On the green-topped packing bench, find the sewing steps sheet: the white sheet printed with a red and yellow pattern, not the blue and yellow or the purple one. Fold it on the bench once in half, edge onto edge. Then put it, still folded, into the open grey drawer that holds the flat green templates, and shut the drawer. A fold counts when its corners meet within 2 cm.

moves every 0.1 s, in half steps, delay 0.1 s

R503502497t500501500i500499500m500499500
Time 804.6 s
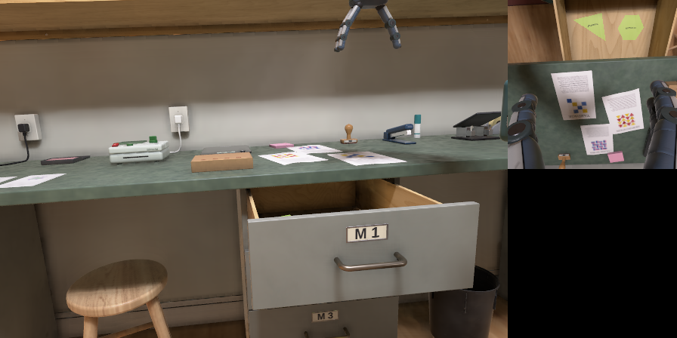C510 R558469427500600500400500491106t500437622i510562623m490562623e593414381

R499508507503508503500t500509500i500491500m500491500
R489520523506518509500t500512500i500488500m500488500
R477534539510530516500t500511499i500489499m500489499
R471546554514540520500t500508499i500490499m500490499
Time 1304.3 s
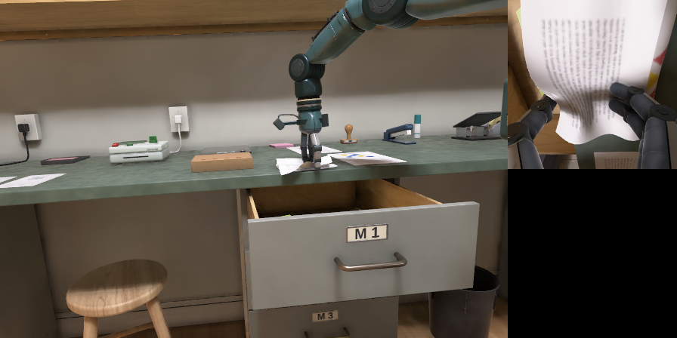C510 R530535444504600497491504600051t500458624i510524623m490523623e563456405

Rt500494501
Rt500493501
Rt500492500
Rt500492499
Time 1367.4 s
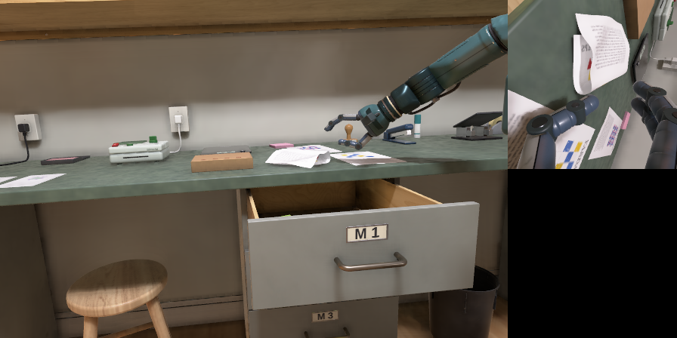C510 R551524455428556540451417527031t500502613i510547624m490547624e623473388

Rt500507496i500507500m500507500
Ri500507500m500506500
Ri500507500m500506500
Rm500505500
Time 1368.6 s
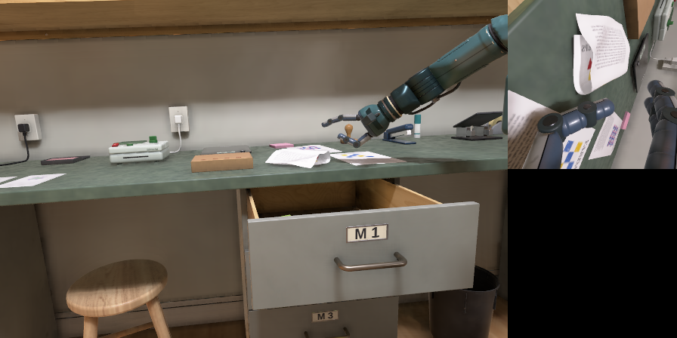C510 R551524455428556540451417527034t500512608i510560624m490560624e623474388

hold
hold
hold
hold
Re503522494
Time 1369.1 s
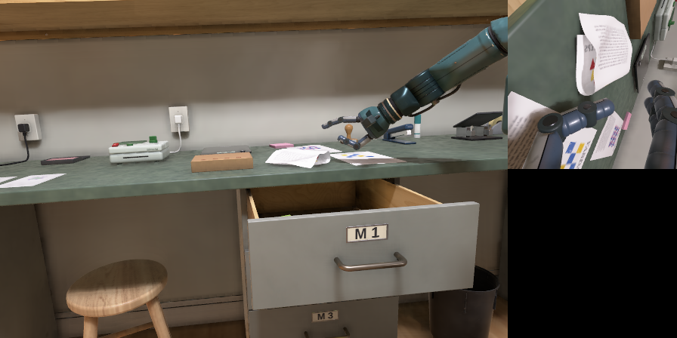C510 R551525455428556540451417527034t500512608i510560624m490560624e623474388

Re506532489
Re504532493
Re506532492
R497508497496506496500
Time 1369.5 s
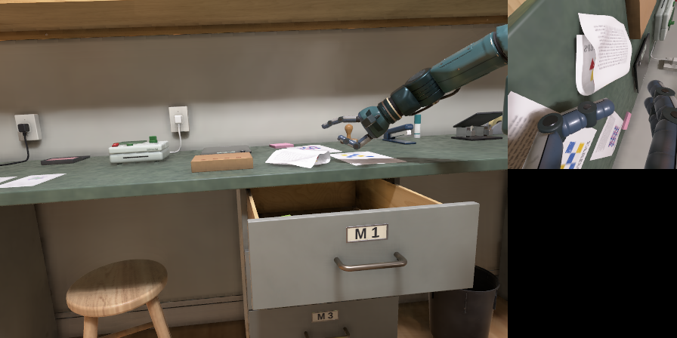C510 R551525455428556540451417527034t500512608i510560624m490560624e623480386

R490504496490514490500
R483496494486522483500
R480494491482528479500
R479492490479528479500
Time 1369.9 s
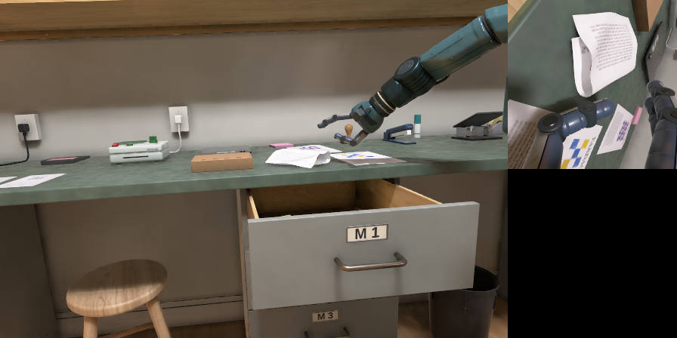C510 R548523454441568544448427544034t500512608i510560624m490560624e616463389

R477492489479528479500e448428521
R477492489480528477500e455484505
R482490493480534474500e449492511
R470486493476540476500e435496520
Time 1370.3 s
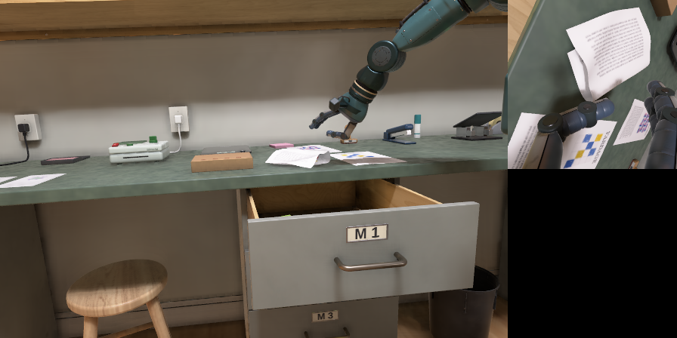C510 R543521452460581542448442562034t500512608i510560624m490560624e608454392

R463494491470542479500
R459506490468544484500
R456512487466544489500
R453514487466544491500
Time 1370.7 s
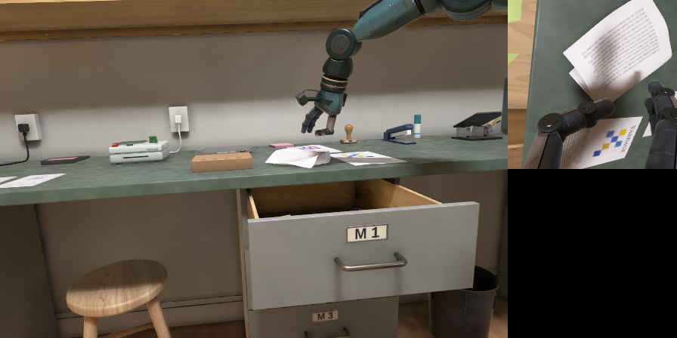C510 R534521450486595528469469590034t500512608i510560624m490560624e587456401

R453516487468544493500
R460516489470540493500
R472516491475534491500
R480526491486520494500
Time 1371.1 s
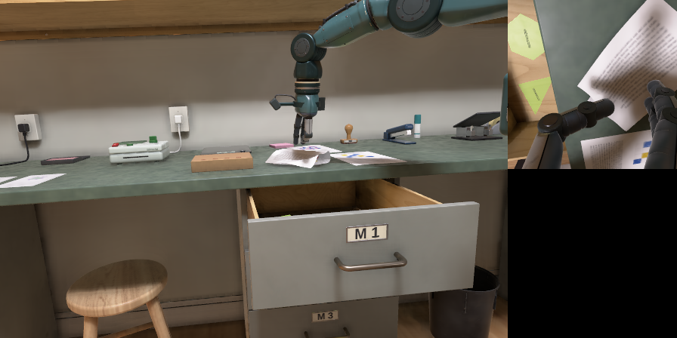C510 R526524448497600509495491599034t500512608i510560624m490560624e574461405

R487534493
R496530496
R500520497
R501510499
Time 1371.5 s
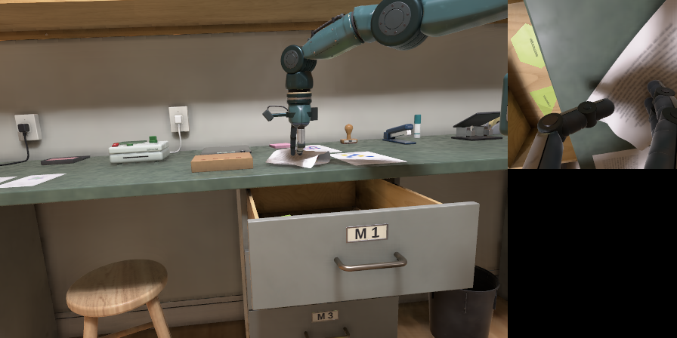C510 R523530447499600505500495600034t500512608i510560624m490560624e567466406

hold
hold
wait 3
R504496499
R506492497
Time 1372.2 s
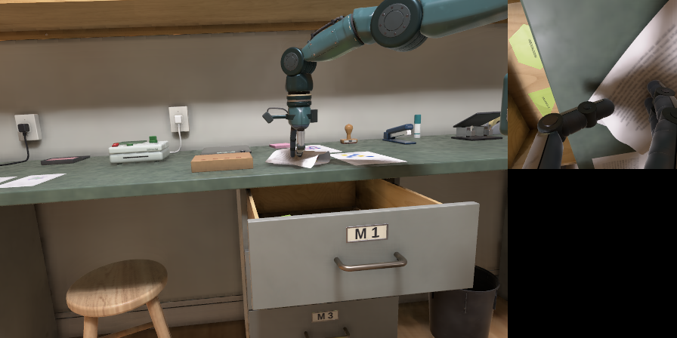C510 R523531447499600506500494600034t500512608i510560624m490560624e567466406

R504494496
hold
hold
hold
R503504497
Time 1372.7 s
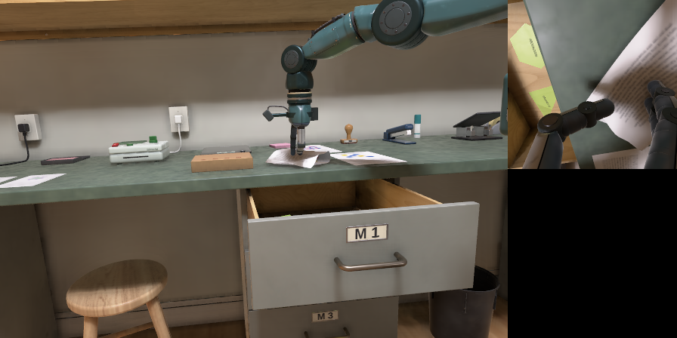C510 R523530447499600506500494600034t500512608i510560624m490560624e567466406

R503508497
R503512497
R503514497
R503514497
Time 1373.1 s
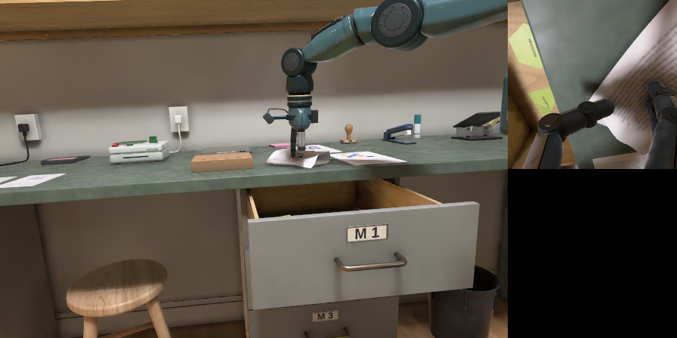C510 R523532447499600506500494600034t500512608i510560624m490560624e567466406

R503514500
R503512500
R503510497
R501508496
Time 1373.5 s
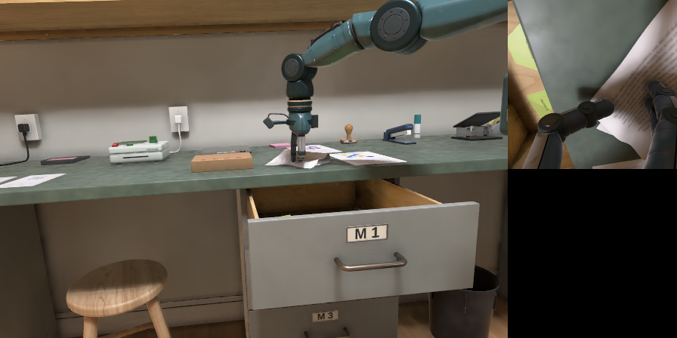C510 R523535447499600506500494600034t500512608i510560624m490560624e567468406

hold
R503502497
hold
hold
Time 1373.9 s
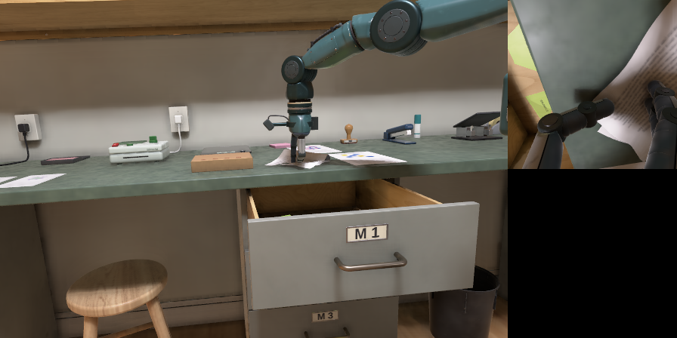C510 R523536447499600506500494600034t500512608i510560624m490560624e567469406

hold
hold
R501502499
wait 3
R507500496499498501500
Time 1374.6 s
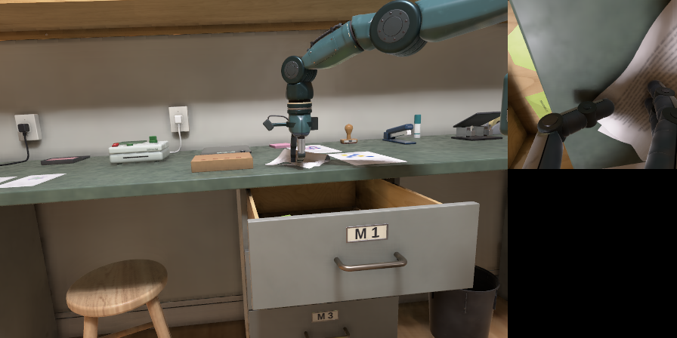C510 R523536447499600506500494600034t500512608i510560624m490560623e566469406

R510500493499494501500
R513500490500488500500e516496499
R518502487500484500500
R521502485500482500500
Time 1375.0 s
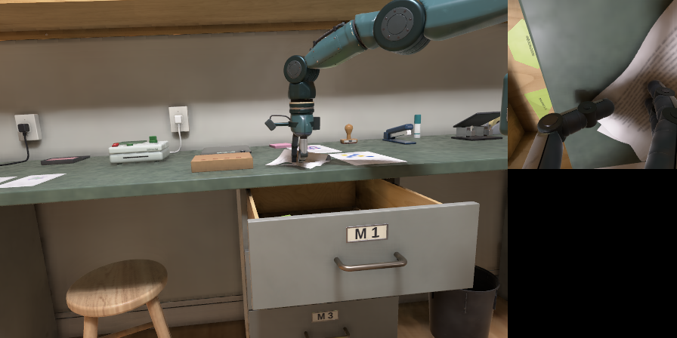C510 R524536446498600505495494600034t500512608i510560624m490560623e569468406

R524500482500478500500
R527500482500476500500
R528500483499476501500
R527502485499474501500
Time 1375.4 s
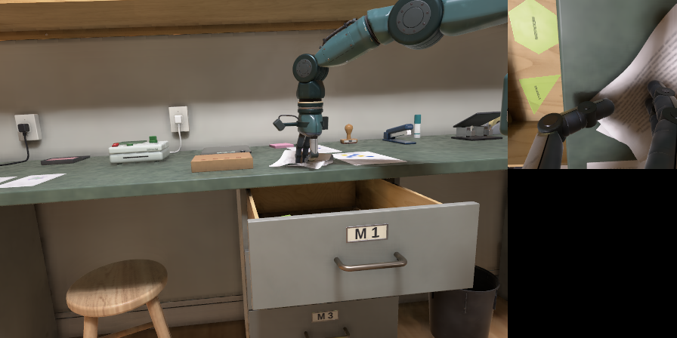C510 R529536443498600506479494598034t500512608i510560624m490560623e575466405

R527500485500474500500
R527500485500474500500
R527500485499474499500
R526500486499474499500
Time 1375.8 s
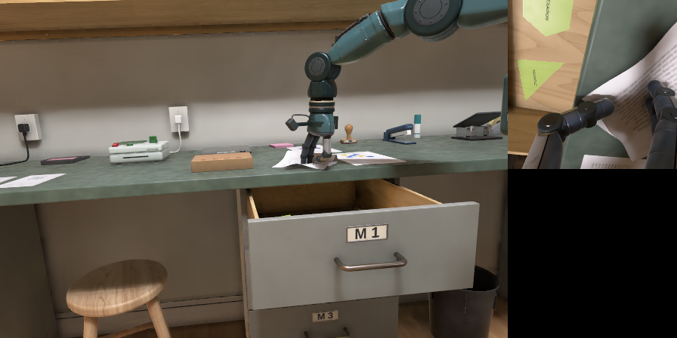C510 R535536440496600505460494591034t500512608i510560624m490560623e581463403

R526502486500474500500
R527502487500474500500
R526500489500476500500
R518500490500480500500e518496493
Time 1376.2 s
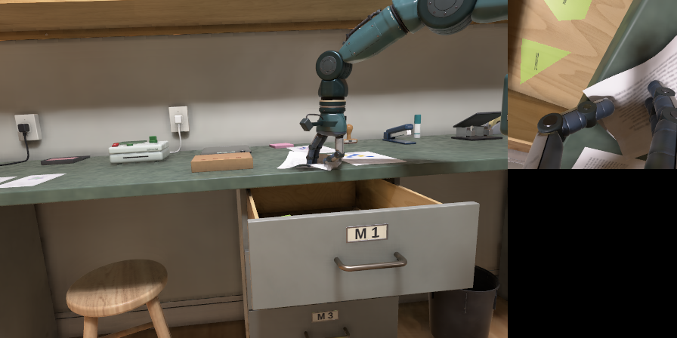C510 R540536437496600504442494581034t500512608i510560624m490560623e586460402

R513500493500486500500
R509502494500492500500
R504502499
hold
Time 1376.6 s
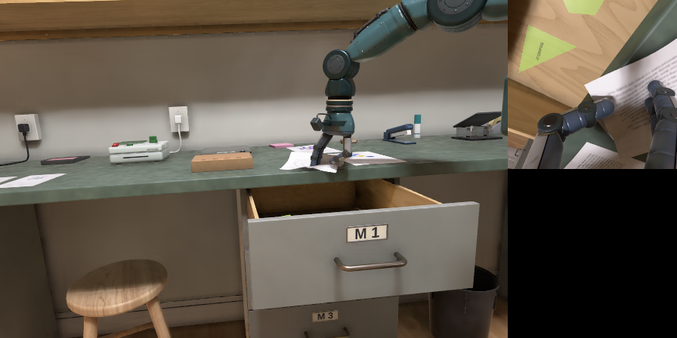C510 R543536435495600504433494574034t500512608i510560624m490560623e589460401

R501500499
hold
hold
hold
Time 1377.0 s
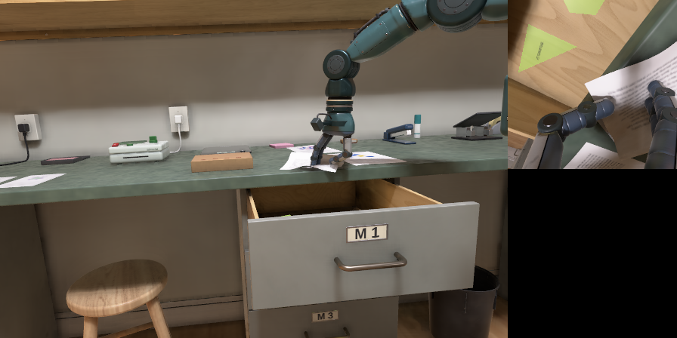C510 R543536436495600504433494574034t500512608i510560624m490560623e589460401

R501490499
R500480497500502500500
R493476499500514500500
R486476500500528500500
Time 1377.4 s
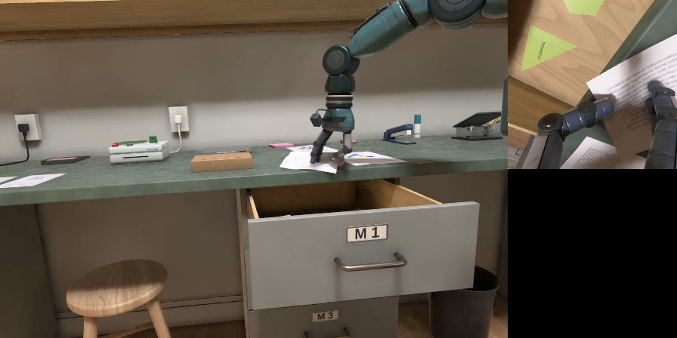C510 R543533435495600504435494576034t500512608i510560624m490560623e589459401

R477478500500542500500
R470478501500550500500
R472480506500554500500
R474484511501554501500
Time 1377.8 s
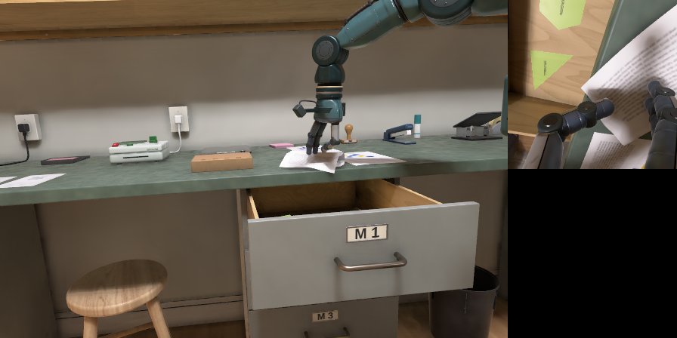C510 R536527436497600505468495595034t500512608i510560624m490560623e583457401

R476492518501554501500
R479498524501554501500
R479500527503554500500e469516511
R480500525503552500500e465518513
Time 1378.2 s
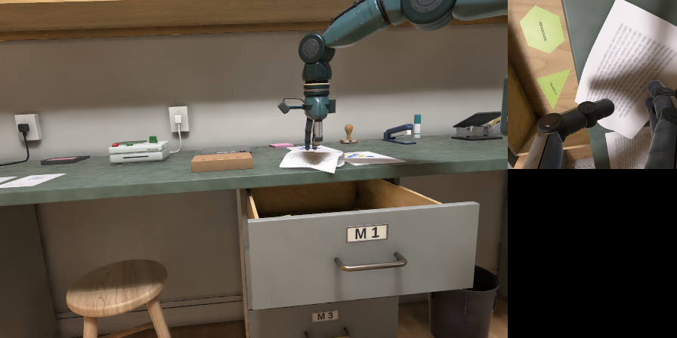C510 R531526441499600506504494600034t500512608i510560624m490560623e578458403

R486500520501542501500e472512511
R491500514501528501500
R497500506503514500500
R500500500
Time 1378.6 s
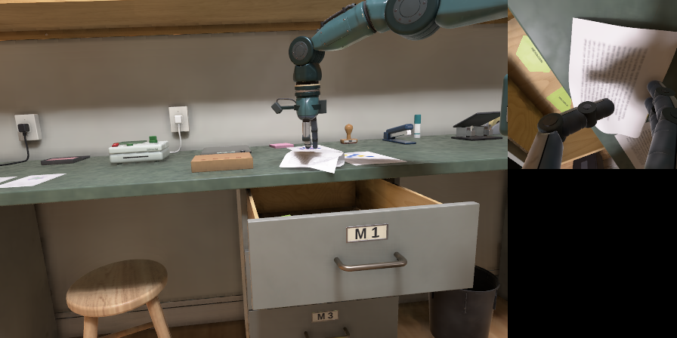C510 R528526446501600507532493594034t500512608i510560624m490560623e572462405

R501500499500500500500
hold
hold
R503502497t500490509i500497500m500496500
Rt500474514i500490502m500489502
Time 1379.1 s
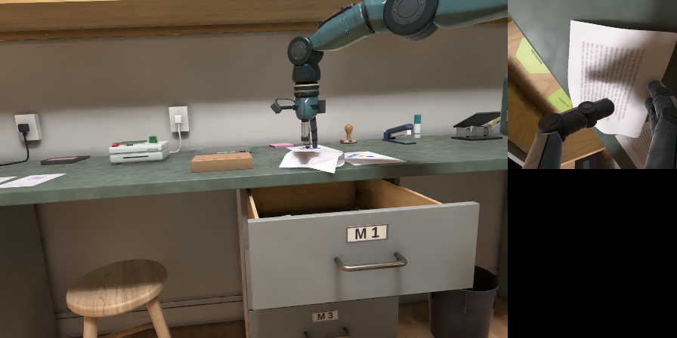C510 R528526446501600507532493594034t500512608i510560624m490560623e572462405

Ri500477504m500477504
Rt500472510i500477503m500477503
Rt500471505i500477501m500477501
Rt500471502i500477499m500477499
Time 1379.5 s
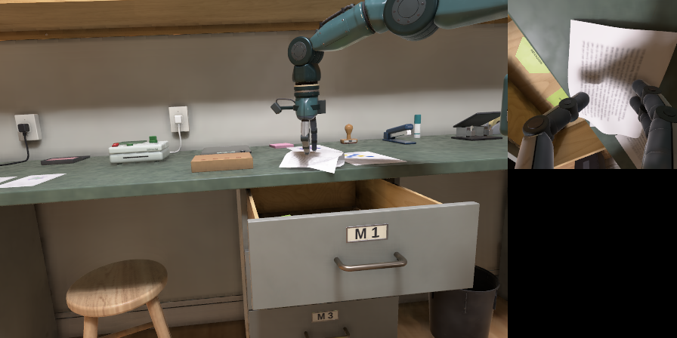C510 R528526446501600507532493594041t500486622i510542627m490541627e572462405

Rt500477500i500478497m500479497
Rt500484500i500480497m500481497
Rt500489500i500485497m500485497
Rt500491499
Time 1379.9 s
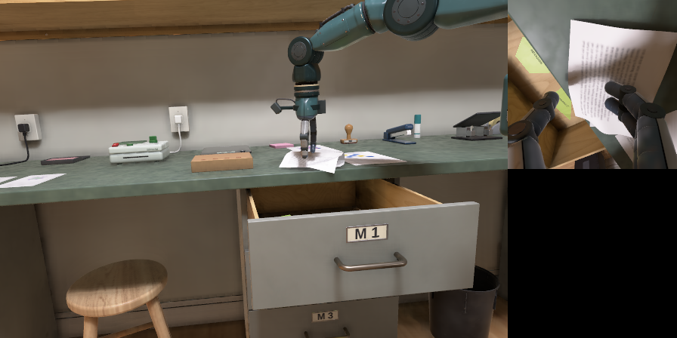C510 R528526446501600507532493594046t500456625i510516625m490517625e572462405

Rt500491499i500495499
Rt500492499
Rt500500499
Rt500496498
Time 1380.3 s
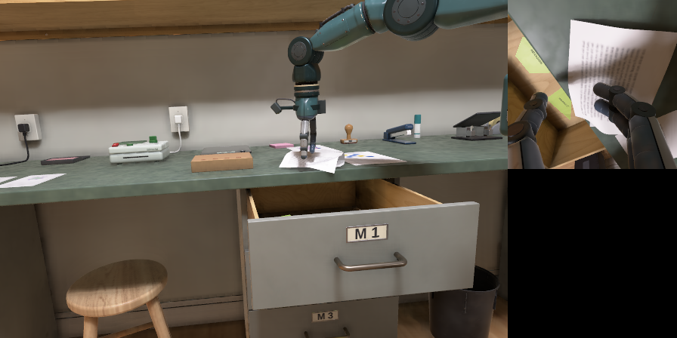C510 R528526446501600507532493594048t500445624i510507623m490508623e572462405

Rt500491497
Rt500493499
Rt500494499
Rt500494499
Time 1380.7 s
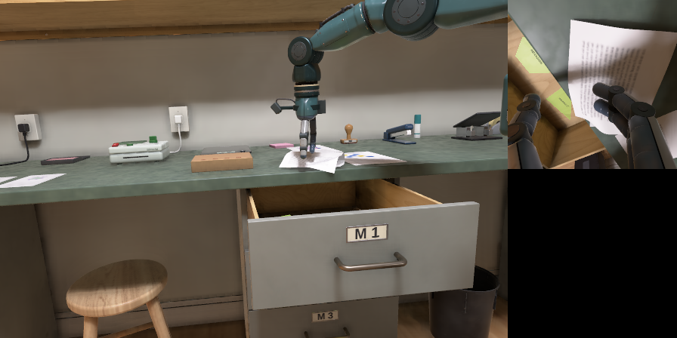C510 R528526446501600507532493594055t500438622i510507623m490507623e572462405

Rt500493497
Rt500492496
Rt500495497
hold
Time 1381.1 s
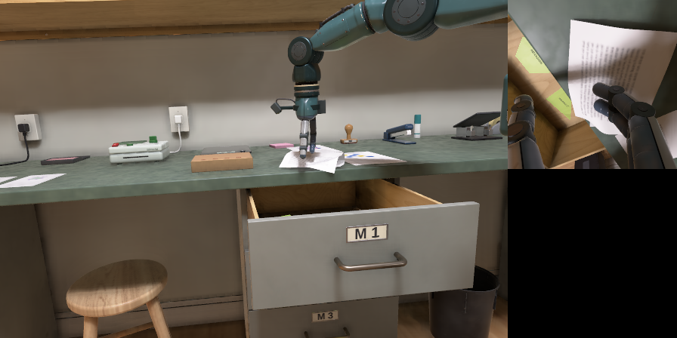C510 R528526446501600507532493594062t500431620i510507623m490507623e572462405

hold
R501504501499504501500
R503510506494510503500
R501518510492514503500
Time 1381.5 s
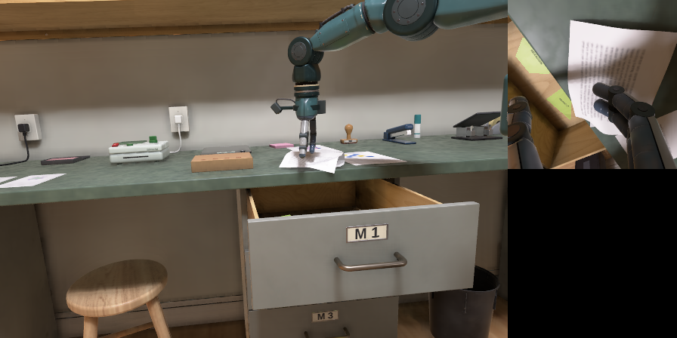C510 R528526446501600507533493594064t500429618i510507623m490507623e572462406

R503522511493514504500e490526513
R503524506494508503500
R503524503
R503520500
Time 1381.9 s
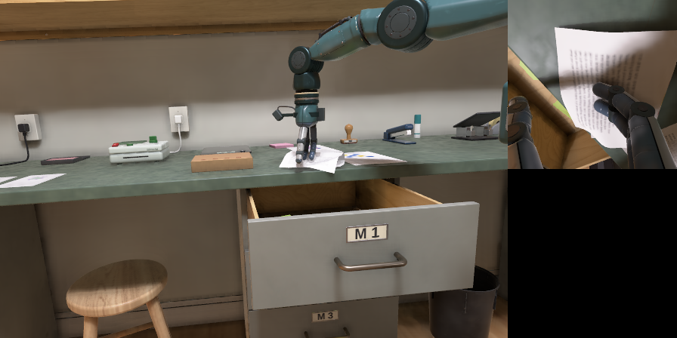C510 R528531448499600501542500591064t500429618i510507623m490507623e570468408

R503518497501502501500
R503514497
R503510497500500500500
hold
